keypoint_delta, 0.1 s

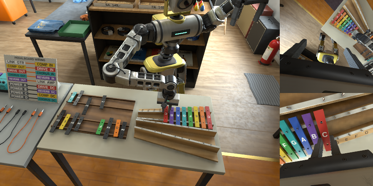R 146 788 657, 0 100 1, -99 0 15, 21. L 437 315 750, 0 100 0, -94 0 -34, 110. Base. Camera 852, 0 70 71, 100 0 0

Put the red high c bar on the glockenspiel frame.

R500505500479500503521500497 L500500500 B500500500
